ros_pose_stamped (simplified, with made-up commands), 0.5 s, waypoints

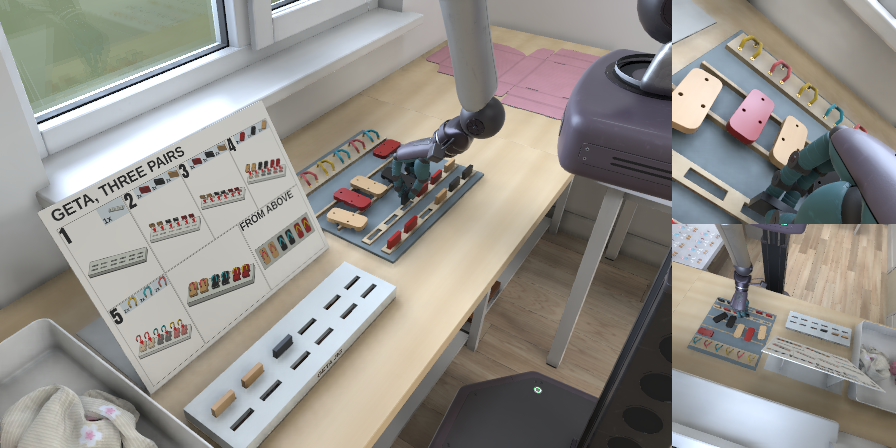R 431 -49 49, 5 0 -100, 99 -10 5, 3, tips 14 37 125, 24 55 126, 6 56 125, -10 40 59, -21 39 54. Base. Camera 58 839 703, 41 -67 -61, -85 -52 0
pose: {position: {x: 0.4309, y: -0.0489, z: 0.0486}, orientation: {x: 0.742, y: 0.669, z: 0.018, w: 0.019}}
gripper: {position: 0.0034}
thumb: {thumb_x: 0.0145, thumb_y: 0.0374, thumb_z: 0.1245}
index: {index_x: 0.0236, index_y: 0.0553, index_z: 0.1255}
middle: {middle_x: 0.0058, middle_y: 0.0562, middle_z: 0.1253}
ring: {ring_x: -0.0096, ring_y: 0.0399, ring_z: 0.0591}
little: {little_x: -0.0209, little_y: 0.0394, little_z: 0.0535}
base: {forward: 0.0000, left: 0.0000, turn_left: 0.000}

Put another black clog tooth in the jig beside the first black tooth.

pose: {position: {x: 0.4262, y: 0.0543, z: 0.0874}, orientation: {x: 0.742, y: 0.668, z: 0.054, w: 0.025}}
gripper: {position: 0.0000}
thumb: {thumb_x: 0.0167, thumb_y: 0.0510, thumb_z: 0.1206}
index: {index_x: 0.0222, index_y: 0.0486, index_z: 0.1230}
middle: {middle_x: 0.0056, middle_y: 0.0513, middle_z: 0.1231}
ring: {ring_x: -0.0106, ring_y: 0.0416, ring_z: 0.0566}
little: {little_x: -0.0209, little_y: 0.0404, little_z: 0.0515}
